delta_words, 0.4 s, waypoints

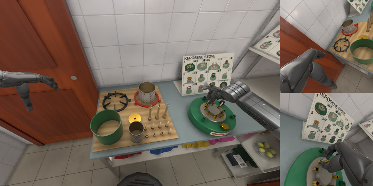R 425 498 431, 3 100 7, 40 -8 91, 16, tips 15 32 125, 24 62 125, 6 62 125, -10 40 66, -21 39 59. L -385 319 295, 0 100 1, -34 1 -94, 96, tips 15 12 123, 21 -106 124, 4 -106 125, -13 -107 122, -28 -104 102. Base. Head 5 45. Camera 632, 0 71 71, 100 0 0

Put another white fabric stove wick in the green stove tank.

R left 32 up 28 near 19 ccw 5 open 1t500500500i500500500m500500500r500500500l500500500 L right 0t500500500i500500500 B500500500
